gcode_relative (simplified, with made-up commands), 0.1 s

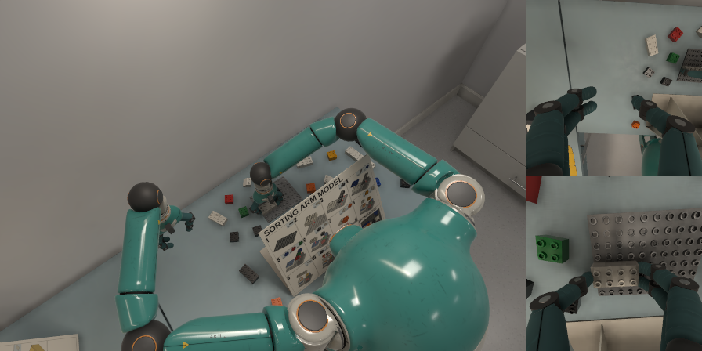R 475 62 828, 0 0 -100, -4 -100 0, 57, tips 0 -36 144, 12 38 146, -12 38 146. L 463 365 1063, 0 0 -100, -1 -100 0, 49, tips 0 34 145, 12 -32 146, -12 -32 146. Base. Camera 4 304 1932, 46 -24 -86, -59 -80 -9

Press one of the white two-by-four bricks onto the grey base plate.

T1 G91 G1 X0.0 Y0.2 Z2.0 A0.0 B0.0 C0.0 S42.2
T1 M100 (thumb) 0.0 -10.1 3.5
T1 M100 (index) 0.0 9.5 2.4
T1 M100 (middle) 0.0 9.5 2.4
T2 G91 G1 X0.0 Y0.0 Z0.0 A0.0 B0.0 C0.0 S49.6
